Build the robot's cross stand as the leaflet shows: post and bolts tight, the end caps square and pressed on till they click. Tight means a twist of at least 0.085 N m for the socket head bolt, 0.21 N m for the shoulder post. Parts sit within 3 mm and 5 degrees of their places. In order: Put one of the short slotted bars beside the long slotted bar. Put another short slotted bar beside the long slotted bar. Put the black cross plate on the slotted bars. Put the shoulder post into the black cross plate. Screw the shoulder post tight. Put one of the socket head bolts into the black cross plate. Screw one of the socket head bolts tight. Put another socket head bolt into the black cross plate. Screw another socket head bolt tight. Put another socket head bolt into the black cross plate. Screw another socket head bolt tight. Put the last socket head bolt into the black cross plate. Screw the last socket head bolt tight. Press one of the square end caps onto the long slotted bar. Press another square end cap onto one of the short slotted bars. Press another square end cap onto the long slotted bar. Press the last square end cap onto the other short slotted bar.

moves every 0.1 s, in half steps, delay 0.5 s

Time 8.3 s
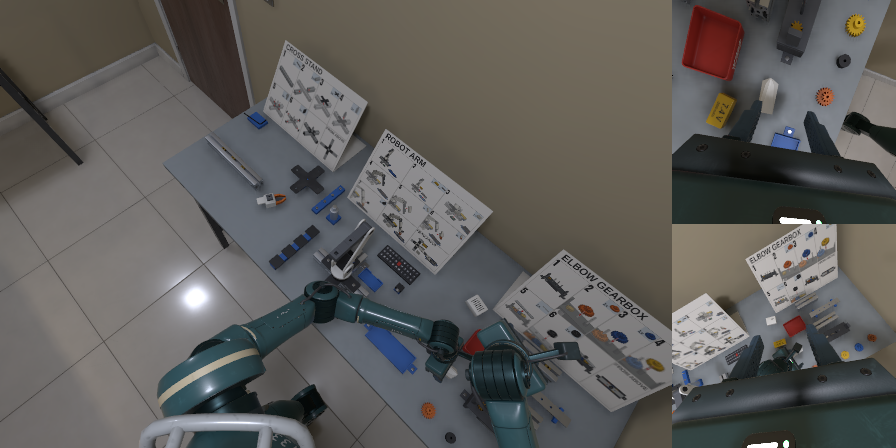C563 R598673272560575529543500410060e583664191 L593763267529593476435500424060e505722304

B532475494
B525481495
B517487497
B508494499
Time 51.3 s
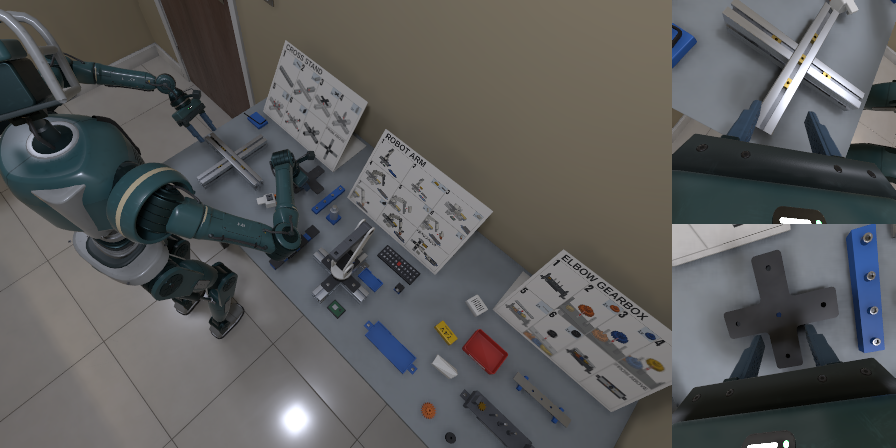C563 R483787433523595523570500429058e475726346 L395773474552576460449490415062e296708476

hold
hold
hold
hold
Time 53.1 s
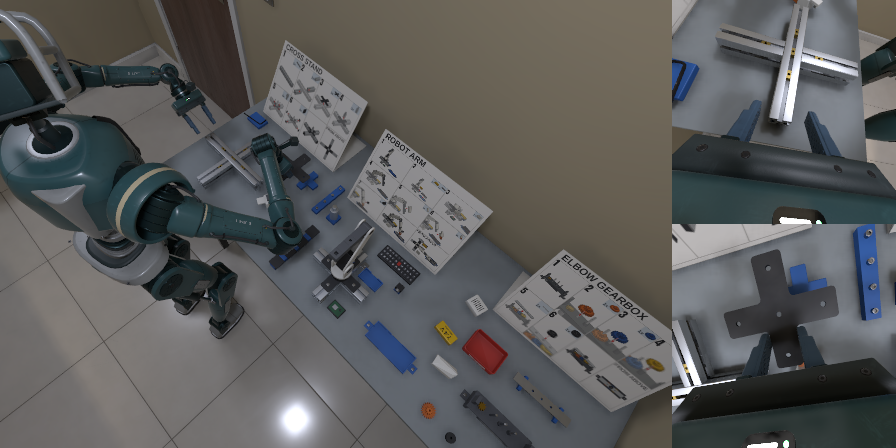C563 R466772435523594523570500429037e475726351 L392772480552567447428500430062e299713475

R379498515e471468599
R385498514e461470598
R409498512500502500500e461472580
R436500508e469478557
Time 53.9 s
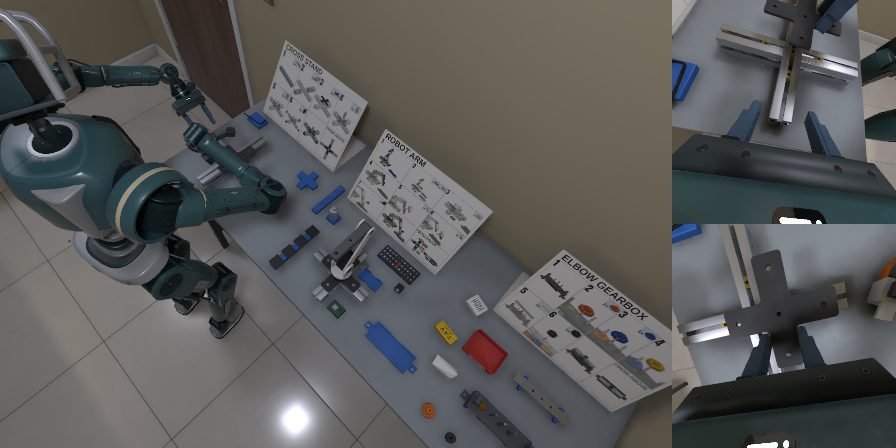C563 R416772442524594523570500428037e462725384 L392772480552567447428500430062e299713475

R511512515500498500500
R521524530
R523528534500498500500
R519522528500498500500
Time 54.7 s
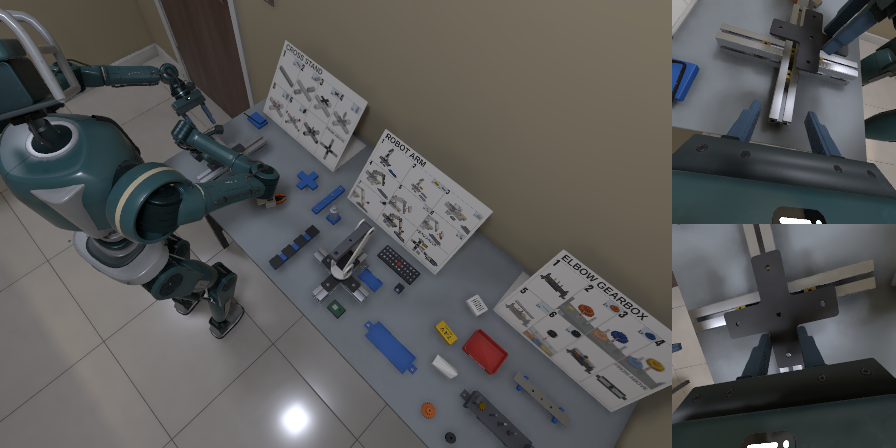C563 R409774447524594523569500428037e458722391 L392772480552567447428500430062e300713475

hold
hold
R502500500
R502502502
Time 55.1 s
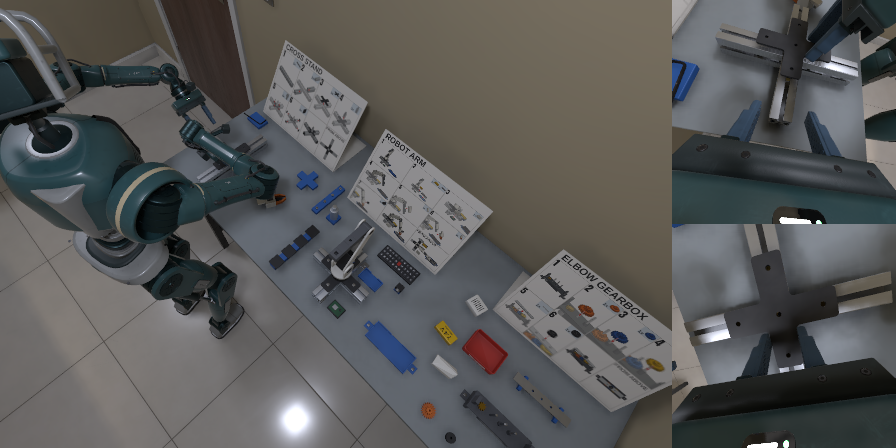C563 R412779451523595523570500429037e457723391 L392772480552567447428500430062e300713475

R500504502
hold
R500502500
hold
hold
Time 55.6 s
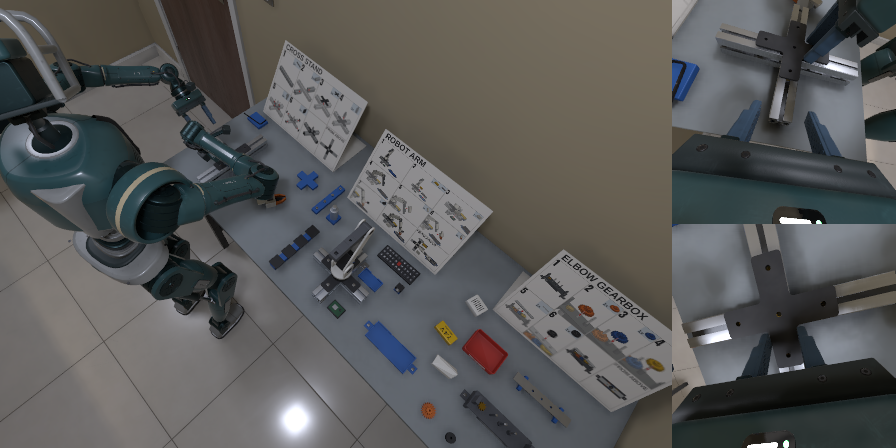C563 R412780451523594523570500429037e457723391 L392772480552567447428500430062e300713475

hold
hold
R500500500500500500515
hold
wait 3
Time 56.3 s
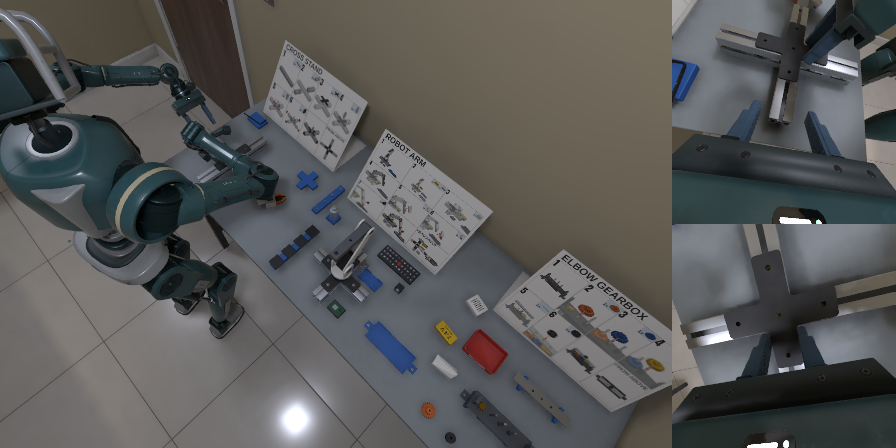C563 R412781451523594523570500429037e457723391 L392772480552567447428500430062e300713475

hold
R498474496
R497448492500498500500
R513436485498494498500
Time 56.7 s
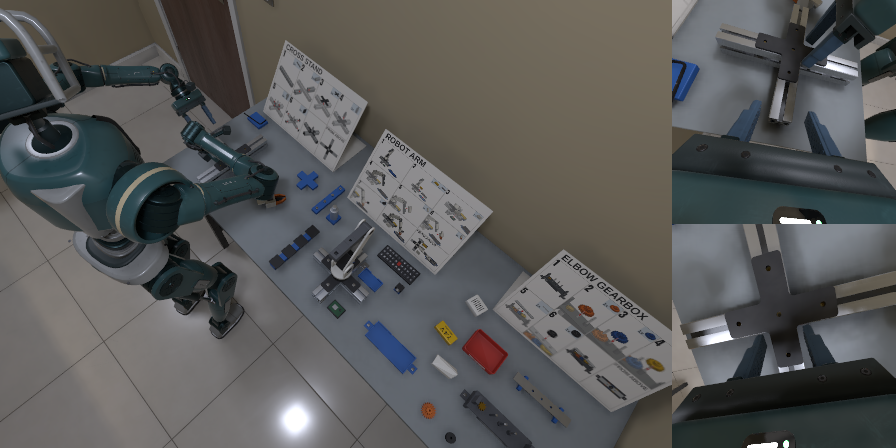C563 R412781451523594523570500429052e457723391 L392772480552567447428500430062e300713475

R536446475496490496500
R565466464493482495500
R588486454491476493500
R606494446489472491500
R611494444489470491500
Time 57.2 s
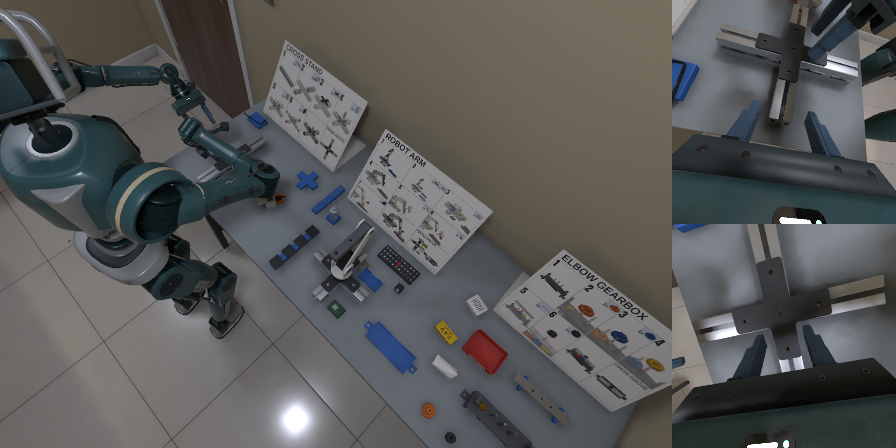C563 R412774450523594523571500429052e458721392 L392772480552567447428500430062e300713475

R613492443489468491500
R615494441489468491500
R615494441489470491500e545446398
R615494443489470491500
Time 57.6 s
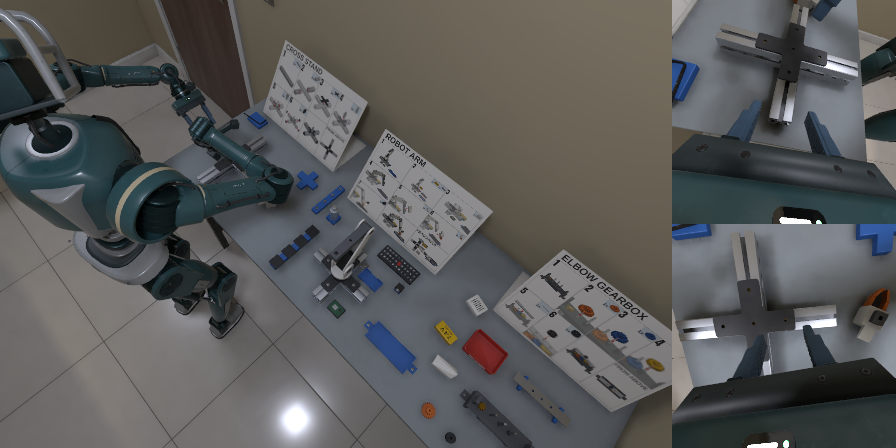C563 R426767442524595522580494440052e469715384 L392772480552567447428500430062e300713475

R615492443487468491500
R615492441487468491500
R615492443489470491500
R615494443489470491500
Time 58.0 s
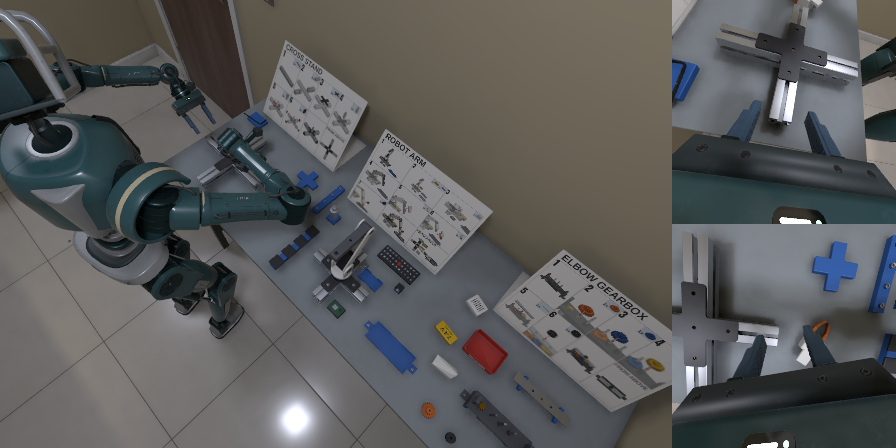C563 R450766430525595520590484460052e482707364 L392772480552567447428500430062e300713475

R615492443489468489500
R615492443489468489500
R613494443489468491500
R608496448491472491500
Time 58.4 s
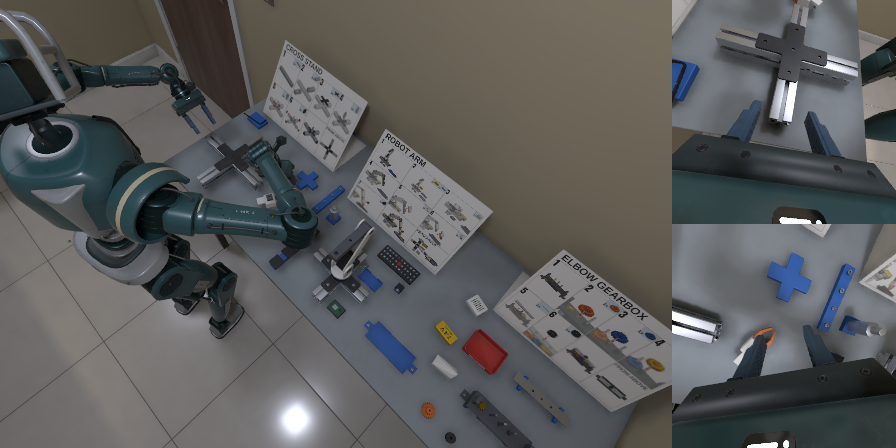C563 R474764418527595518596476483052e487697343 L392772480552567447428500430062e299713475

R581506461493478493500
R548516476496486496500
R521514490496494498500
R508506497498498498500
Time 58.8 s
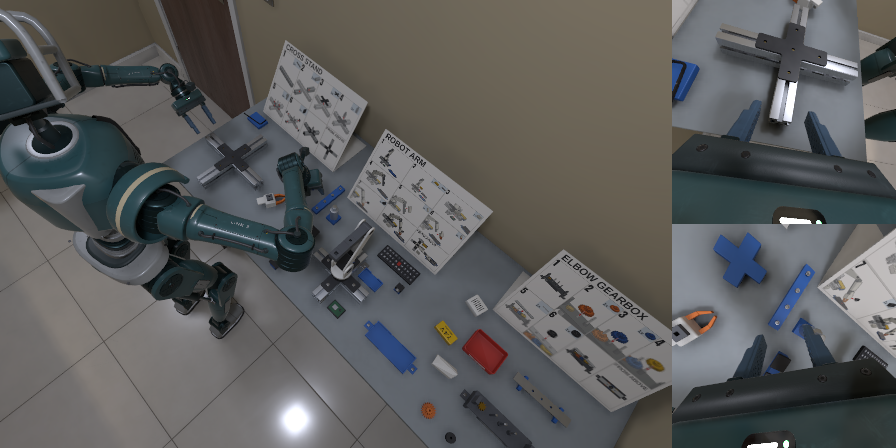C563 R498763406529594517595469506052e486690326 L392772480552567447428500430062e299713475

hold
hold
R500510500495500512500 L507518491500502500500
R500518500488500523500 L515534485
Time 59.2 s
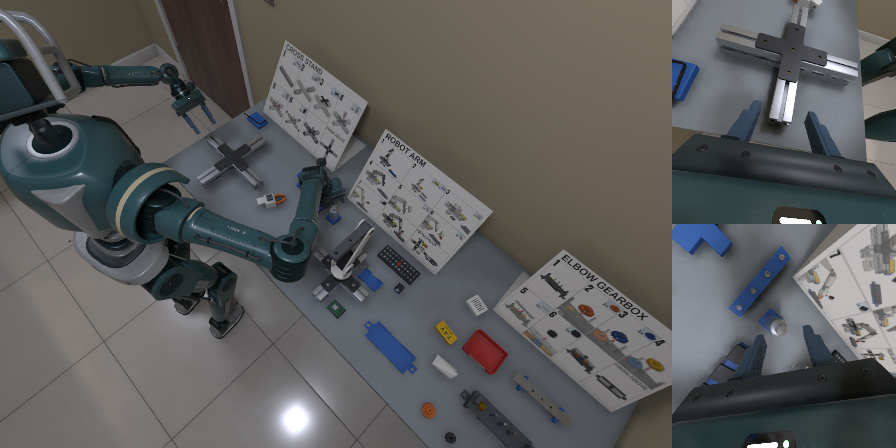C563 R513764399530594517592467521052e484688320 L392772480552567447428500430062e299713475

R502524504483500532500 L516540482500502500500
R500526504481500536500e513510555 L515534487
R500524502485500530500 L511534489
R500520502490500521500 L509534489
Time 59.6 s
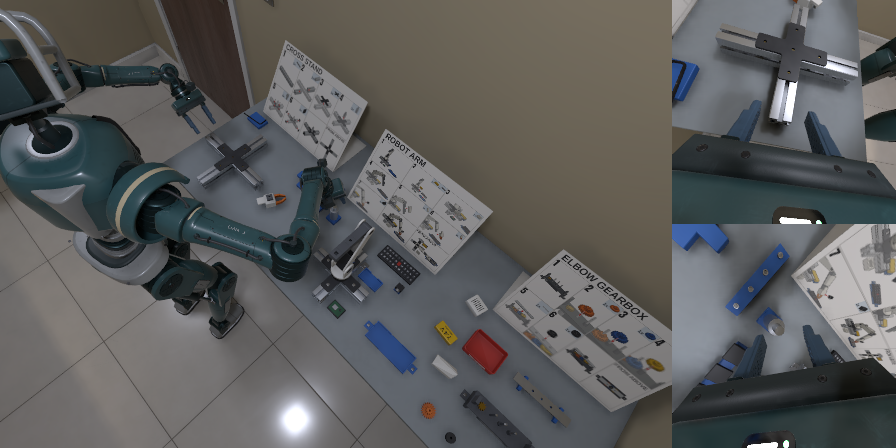C563 R513765398530594516592467522052e484688320 L392772480552567447428500430062e299713475

R500528500493500511500 L507534491
R500534502496500504500 L505530493
R500540500 L504520498
R500536500
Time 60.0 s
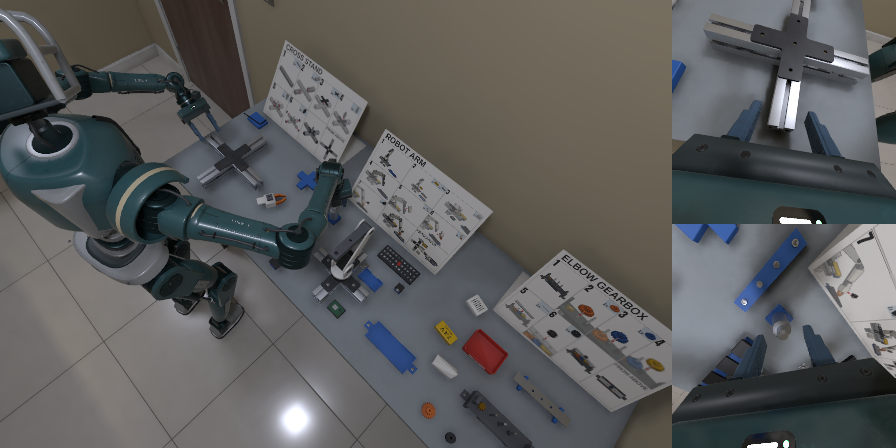C563 R513770399508600504597492524052e486691328 L396780477551567446428500431062e303716474

R500524500500500500500 L500500500
R500510500500500500464 L498500500500500500466
R500500500
hold
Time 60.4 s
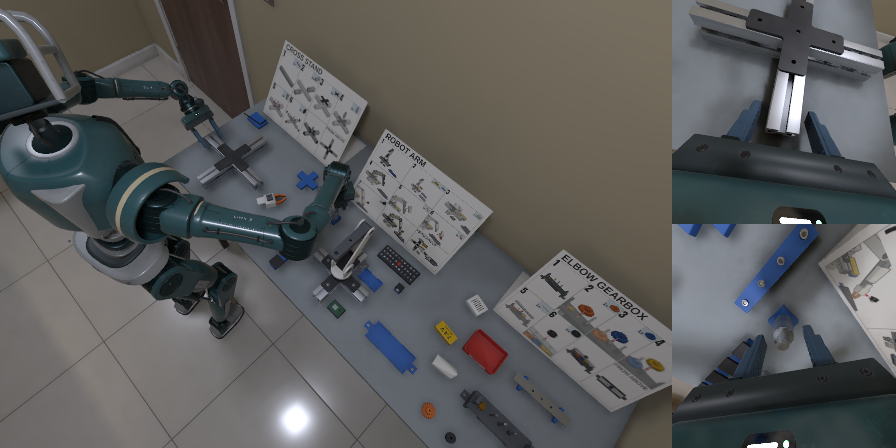C563 R513776399500600500597500524052e487693334 L397786475551567446428500431062e306720472

hold
hold
hold
hold
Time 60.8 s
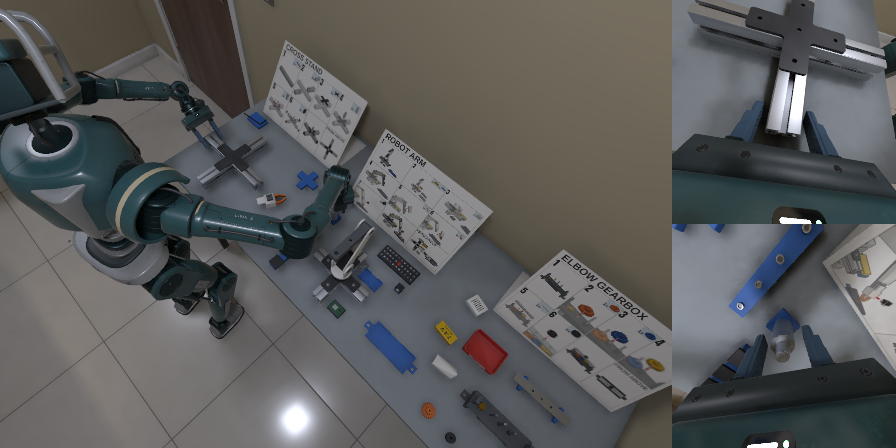C563 R513780399500600500597500524045e487695336 L397787475551567446428500431052e307720472

hold
R500476500
R498452502
R487444509502496498500
R467454517504490498500
R445468531506482495500
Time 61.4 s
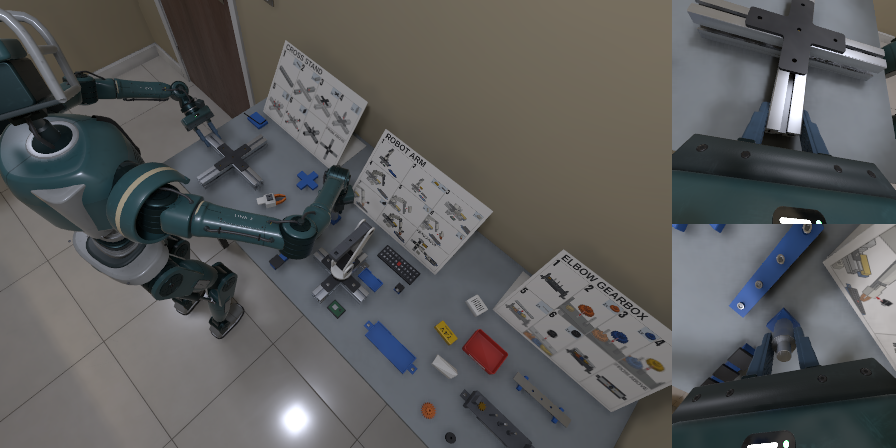C563 R513780399500600500597500524029e487695336 L397787475552567446428500431040e306720472

R426480545507476493500
R407484557507470491500
R397482562509468489500e504498526
R391482564509466489500
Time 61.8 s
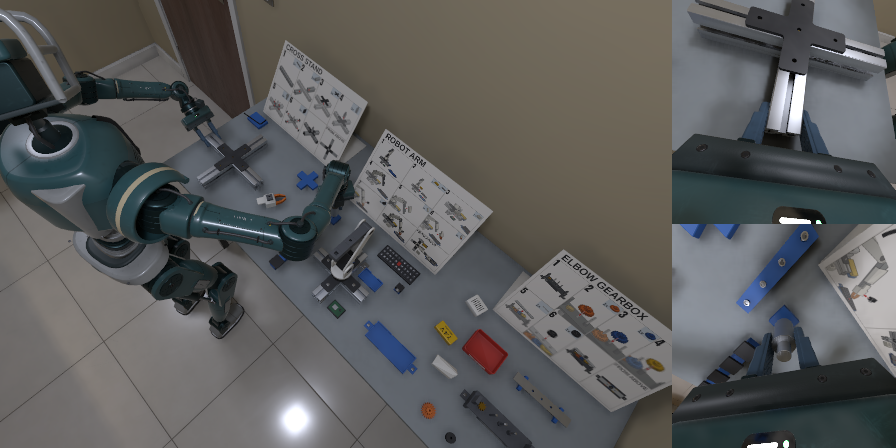C563 R512773400501600500597499525029e487692333 L397787475552567446428500431040e306720472

R391482564509464489500
R389484564509464491500
R391486564507466493500
R391490564502466496500
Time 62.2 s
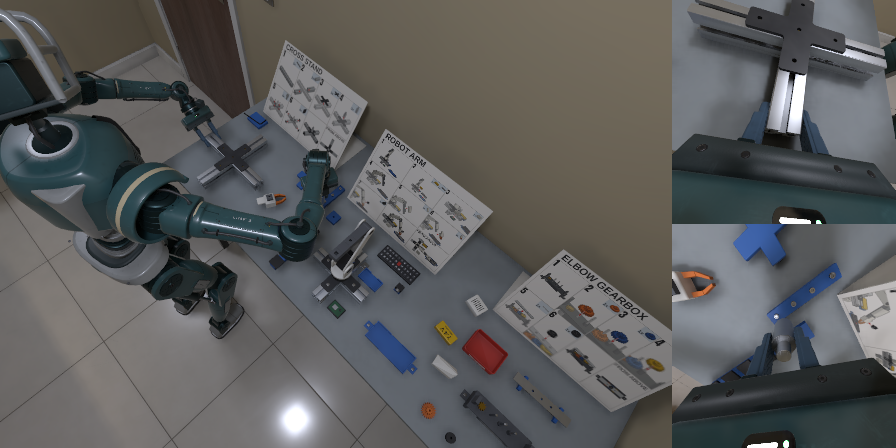C563 R498768408505600505591493540029e487692334 L397787475552567446428500431040e306720472

R390494566496464500500e487508602
R390500566490464503500
R391504564488464503500
R391504564486464505500
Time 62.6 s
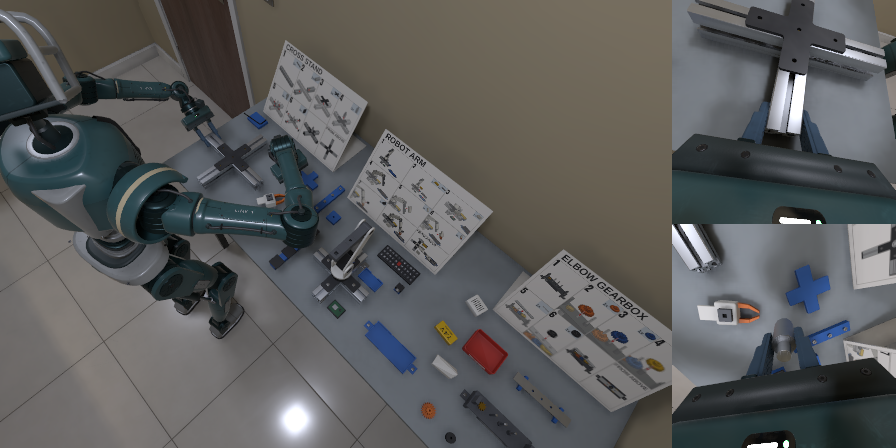C563 R475764422511598514577483561029e488693343 L397787475552567446428500431040e306720472

R391502564486466505500
R393502564486466505500
R399502559488468505500
R420502547490474503500
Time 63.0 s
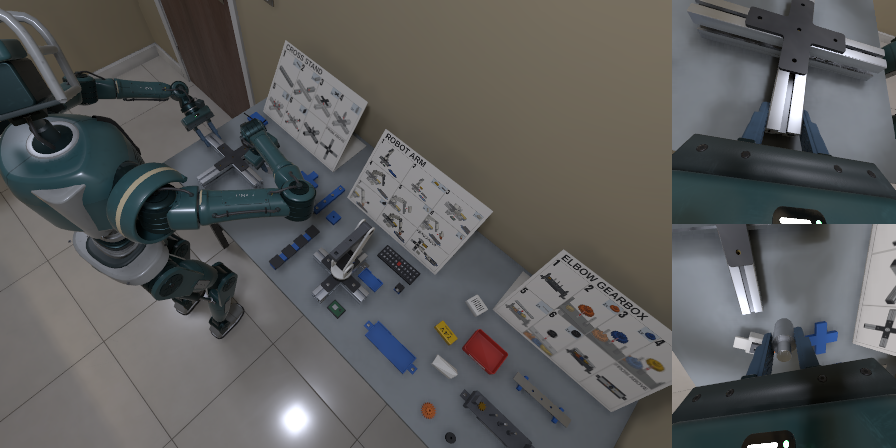C563 R453763436508599514559484579029e485695364 L397787475552567446428500431040e306720472

R445502533494482503500
R473500516
hold
R500498500500500500500
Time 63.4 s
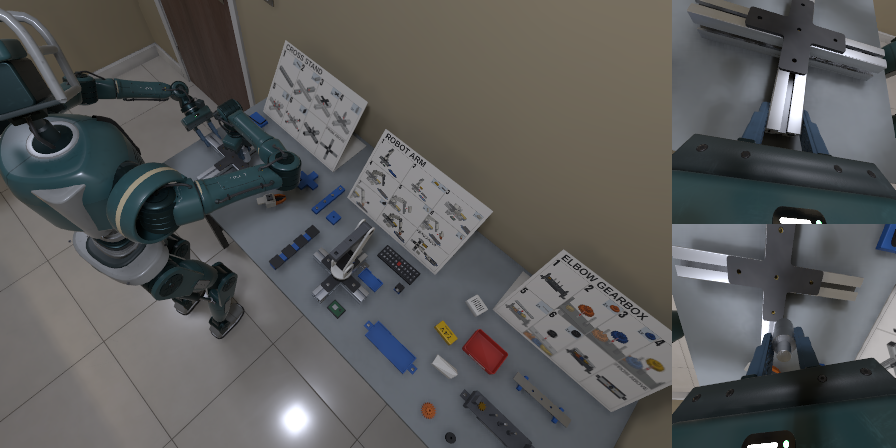C563 R430764449502600505538494592029e474698387 L397787475552567446428500431040e306720472

hold
R500502500
R500510500
R502520500
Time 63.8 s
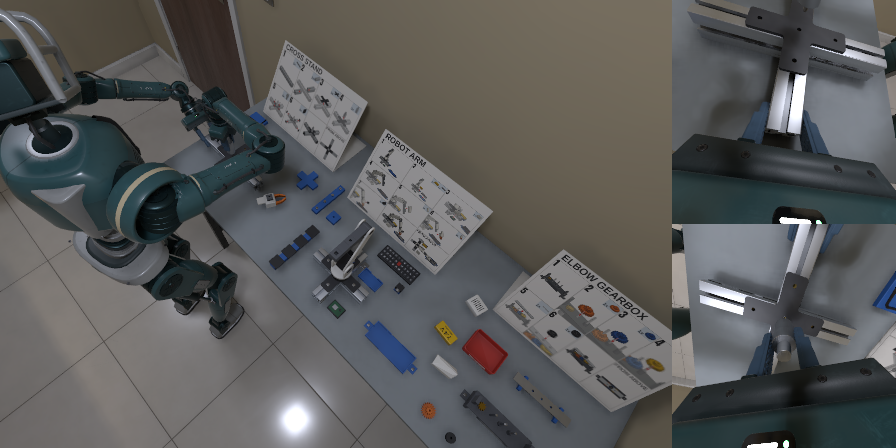C563 R417764456500600500525500597029e464699399 L397787475552567446428500431040e306720472

R502524500
R500522500
R500514500
hold
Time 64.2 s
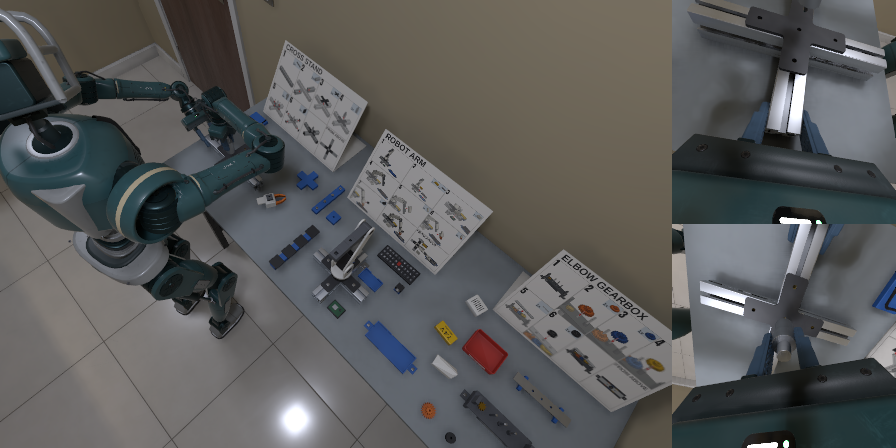C563 R417764457500600500525500597029e464699399 L397787475552567446428500431040e306720472

hold
hold
hold
R500502500
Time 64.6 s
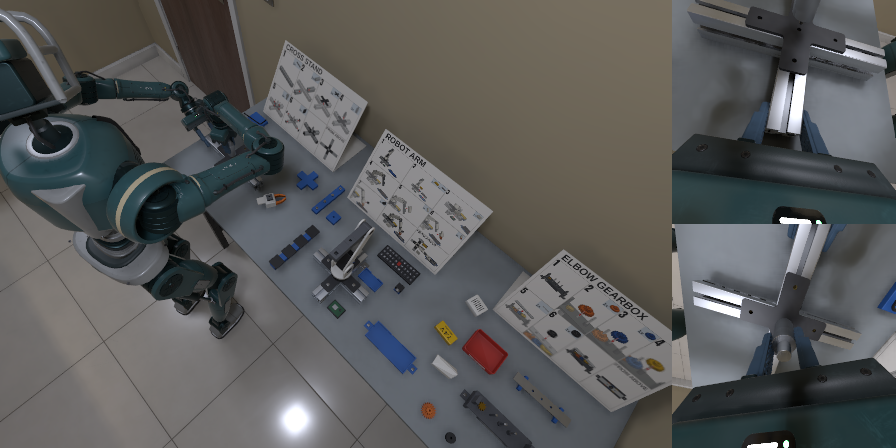C563 R418769457500600500525500597029e463701399 L397787475552567446428500431040e306720472

R498506502498498500500
R498508500
R500508500500500500500
R502508500
R500510500
R500510500
